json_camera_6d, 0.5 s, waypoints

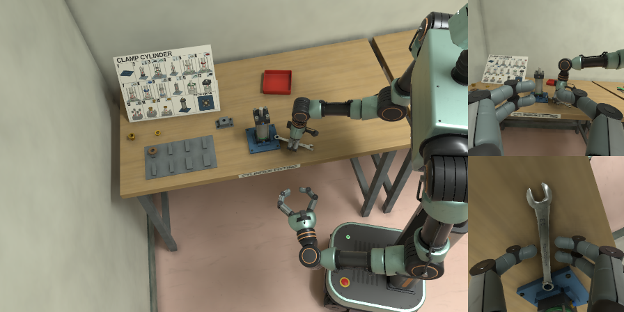R 258 -53 1752, 1 52 85, -37 80 -48, 25, tips 0 -22 129, 12 20 130, -12 20 130. L 202 110 1387, -17 -87 46, 98 -19 1, 29, tips 0 24 129, 12 -23 131, -12 -23 131. Base. Camera 2317, -9 -54 -84
{"right": {"position": [0.258, -0.053, 1.752], "rotation": [0.931, 0.305, -0.201, -0.365, 0.799, -0.478], "gripper": 0.025, "thumb": [0.000, -0.022, 0.129], "index": [0.012, 0.020, 0.130], "middle": [-0.012, 0.020, 0.130]}, "left": {"position": [0.202, 0.110, 1.387], "rotation": [-0.073, -0.451, -0.889, 0.982, -0.186, 0.014], "gripper": 0.029, "thumb": [0.000, 0.024, 0.129], "index": [0.012, -0.023, 0.131], "middle": [-0.012, -0.023, 0.131]}, "base": [0.000, 0.000, 0.000]}

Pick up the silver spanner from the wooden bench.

{"right": {"position": [0.262, -0.052, 1.752], "rotation": [0.930, 0.296, -0.217, -0.366, 0.794, -0.485], "gripper": 0.026, "thumb": [0.000, -0.022, 0.129], "index": [0.012, 0.021, 0.130], "middle": [-0.012, 0.021, 0.130]}, "left": {"position": [0.202, 0.110, 1.387], "rotation": [-0.072, -0.451, -0.889, 0.983, -0.186, 0.015], "gripper": 0.029, "thumb": [0.000, 0.024, 0.129], "index": [0.012, -0.022, 0.131], "middle": [-0.012, -0.023, 0.130]}, "base": [0.000, 0.000, 0.000]}
